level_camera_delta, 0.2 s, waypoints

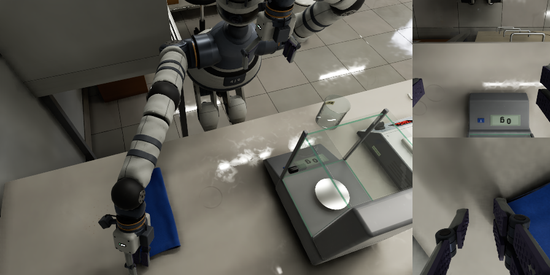R -181 736 110, -5 88 -47, 30 46 84, 29. L 168 506 600, 0 100 0, 96 0 29, 120. Camera 768, -1 83 56, 100 1 0

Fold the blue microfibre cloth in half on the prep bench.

R494451504501501498521 L500500499
